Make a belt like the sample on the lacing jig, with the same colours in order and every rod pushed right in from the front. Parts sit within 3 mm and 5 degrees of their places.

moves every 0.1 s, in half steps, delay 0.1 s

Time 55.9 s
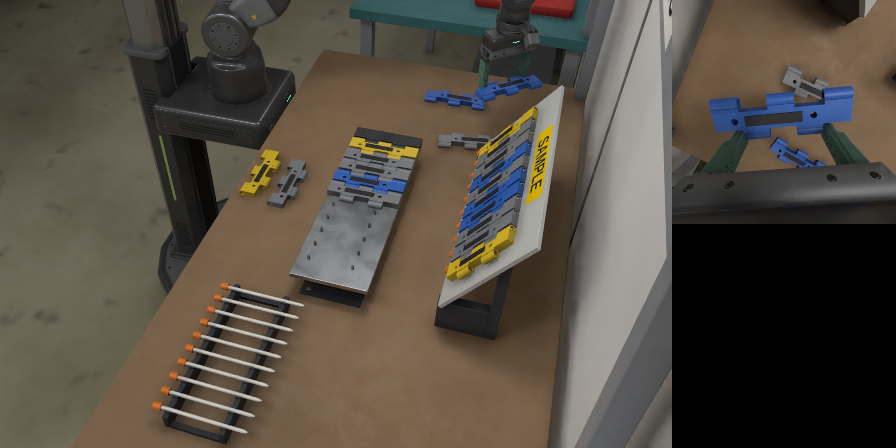C544 R590711580500600500413501451088e510616614

R410506412498416501500
R408506413498414501500
R408504411500414500500
R408506413501414502500
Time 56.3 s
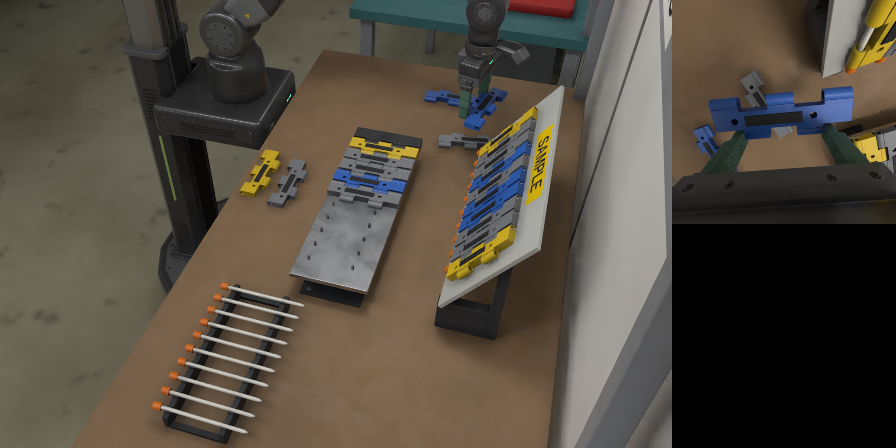C544 R571713561501600500458501409088e500611605

R408506413498414501500
R408506413498414501500
R408504413498414501500
R410504412498414501500
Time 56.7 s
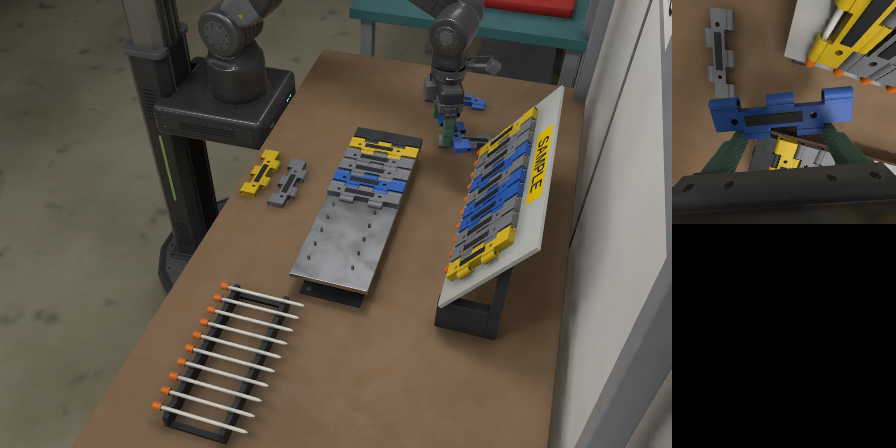C544 R551715542500600501520501402088e492609596

R410506412498416501500
R408506413500416500500
R409506415500418500500
R409506415498432501500
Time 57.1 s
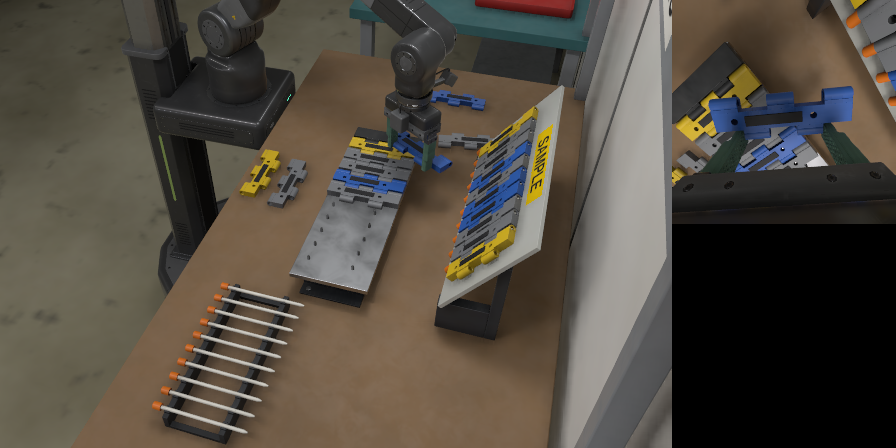C544 R530717520500600501579500438088e485610586

R411508416498448501500
R416516419500462500500
R425524429500472500500
R445532450498484501500
